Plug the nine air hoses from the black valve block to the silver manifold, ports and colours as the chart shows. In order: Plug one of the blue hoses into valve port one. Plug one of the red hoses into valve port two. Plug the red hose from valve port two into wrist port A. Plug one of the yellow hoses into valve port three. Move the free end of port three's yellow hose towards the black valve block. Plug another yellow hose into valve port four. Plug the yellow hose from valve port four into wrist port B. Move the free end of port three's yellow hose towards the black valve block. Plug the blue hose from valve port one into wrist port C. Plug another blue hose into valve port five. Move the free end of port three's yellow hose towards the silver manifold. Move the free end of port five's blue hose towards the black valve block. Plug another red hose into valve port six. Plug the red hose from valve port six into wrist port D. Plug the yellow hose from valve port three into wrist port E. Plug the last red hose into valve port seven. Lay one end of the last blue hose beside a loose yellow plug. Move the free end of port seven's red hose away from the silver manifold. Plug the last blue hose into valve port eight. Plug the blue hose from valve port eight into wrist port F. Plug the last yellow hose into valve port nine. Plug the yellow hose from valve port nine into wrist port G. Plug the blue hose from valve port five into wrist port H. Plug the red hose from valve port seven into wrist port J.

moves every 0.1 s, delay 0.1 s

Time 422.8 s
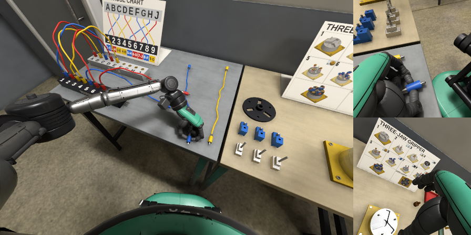C555 R630513283500600500557500582096t515488623i521606624m504606625r487607622l472604602e615507189 L511619307489589456403500524005t518468607i518441609m507455562r490456556l478458550e423563296 E505548

Lt500504499i500497499
Lt499509501i499491499m500501505r500502504l500501501
Lt499506500m500502507r500503506l500501504
Lt499501500i499495500m500502508r500502504l501503507
Lm500500506r500503504l501502504
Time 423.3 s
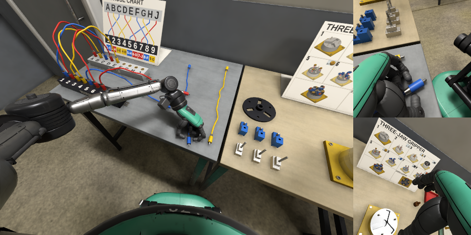C555 R630513283500600500557500582096t515488623i521606624m504606625r487607622l472604602e615507189 L511619307489589456403500524015t517475607i517432608m507457570r490459561l478460555e423563296 E505548

Lm500499505r500502503l500501502
Lr500501503l501501503
Lr500500502
hold
L500496500r500499501l500500501
